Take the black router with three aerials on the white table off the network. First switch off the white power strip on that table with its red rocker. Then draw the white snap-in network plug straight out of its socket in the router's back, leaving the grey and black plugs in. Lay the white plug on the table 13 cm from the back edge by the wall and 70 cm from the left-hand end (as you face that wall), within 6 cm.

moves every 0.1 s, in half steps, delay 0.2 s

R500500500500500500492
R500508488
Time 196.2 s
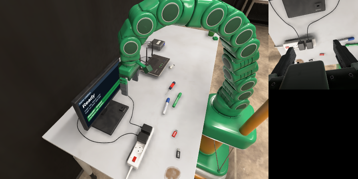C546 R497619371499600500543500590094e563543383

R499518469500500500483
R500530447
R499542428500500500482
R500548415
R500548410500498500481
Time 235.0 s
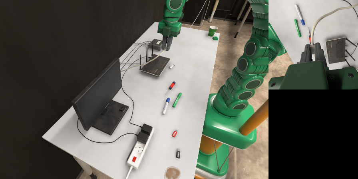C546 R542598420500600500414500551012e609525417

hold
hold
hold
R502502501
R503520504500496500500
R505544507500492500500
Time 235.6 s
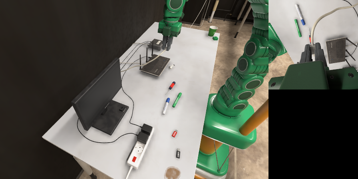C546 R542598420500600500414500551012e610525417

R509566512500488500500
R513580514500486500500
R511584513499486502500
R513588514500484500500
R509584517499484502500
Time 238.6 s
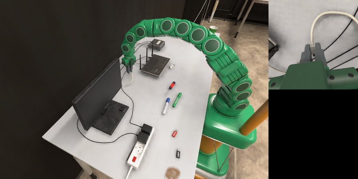C546 R490680475501600498421500438012e549585451

R455518535503492502500e453536506
R466516527502494501500
R480506516
hold
R499498497
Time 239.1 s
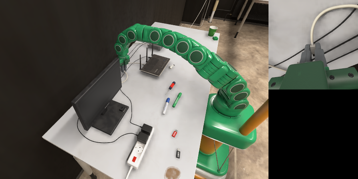C546 R479685484500600500426500433012e535596451

hold
hold
hold
R500500500
hold
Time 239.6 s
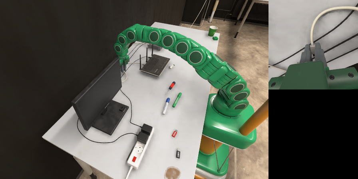C546 R479685484500600500426500433012e535597451

hold
hold
hold
hold
hold
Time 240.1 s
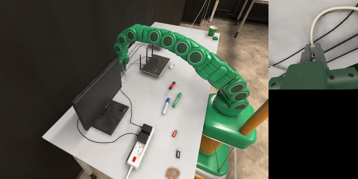C546 R479685484500600500426500433012e535597451

hold
hold
hold
hold
hold
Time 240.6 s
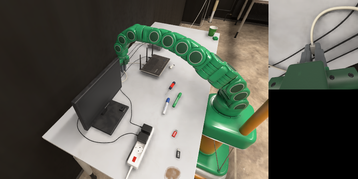C546 R479685484500600500426500433012e535597451

hold
hold
hold
hold
hold
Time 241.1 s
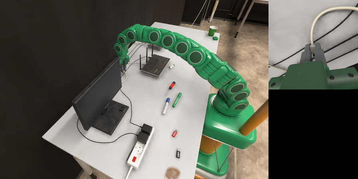C546 R479685484500600500426500433012e535597451

hold
hold
hold
R502500501500506500500
R504502500500516500500
R507502499500524500500
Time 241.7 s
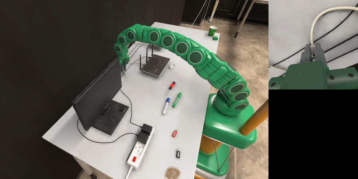C546 R479685484500600500425500434012e535597451

R507502499500530500500
R507504499500532500500
R509504500500534500500
R509504500500534500500e504510493
R509504500501534498500
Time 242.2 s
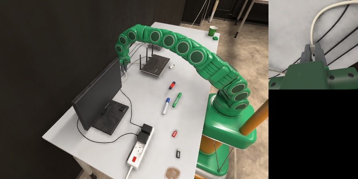C546 R481686484500600500411500455012e536597451

R509504500501532498500
R509504500500534500500
R507504499500534500500
R509504500501534498500
R508502502501532498500e501514487
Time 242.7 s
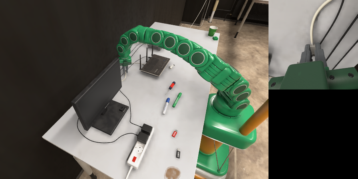C546 R483687484500600500401500485012e538599450

R506502501500530500500e499516486
R503504502500526500500
R502504501501524498500
R501502503503522499500
R501500503502522501500e503498502
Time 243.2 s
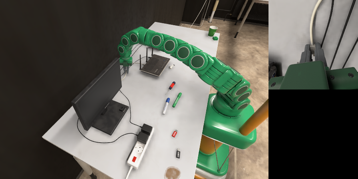C546 R485688485500600499401500513012e538602447

R503500504500522500500e507490513
R503500504500522500500e504494509
R503502502500522500500e501504498
R503504502500520500500
R503504504500520500500e501500503
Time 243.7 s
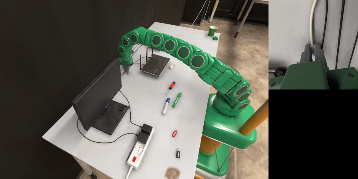C546 R486688485500600500406500534012e539602448

R503502504500522500500e505490512
R502500501500522500500e503494506
R503502502500522500500
R503504502500522500500
R503504502501520498500e499502502
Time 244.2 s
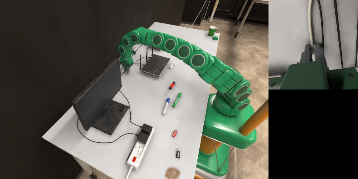C546 R486689486500600500414500552012e539602448

R502500501501518498500e501494507
R502502501500514500500e504494509
R502502501500508500500e503496506
hold
hold
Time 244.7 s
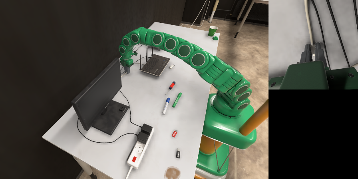C546 R487689486500600500424500565012e540602449

hold
hold
hold
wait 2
R500502500500502500506
R500502500500506500514
